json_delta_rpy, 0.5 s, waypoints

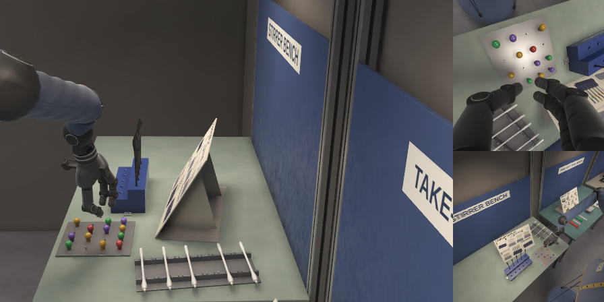R 525 -292 138, 25 24 -94, 62 70 35, 21, tips 0 -23 177, 15 21 178, -15 21 178. Base. Camera 268 -1818 866, 36 87 -34, 93 -37 3

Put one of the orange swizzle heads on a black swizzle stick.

{"arm": {"position": {"x": -6.9, "y": -19.1, "z": -69.4}, "rotation": {"roll": -14.7, "pitch": 14.2, "yaw": 22.9}, "thumb": {"thumb_x": 0.0, "thumb_y": 0.6, "thumb_z": 0.0}, "index": {"index_x": 0.0, "index_y": 0.0, "index_z": -0.1}}}
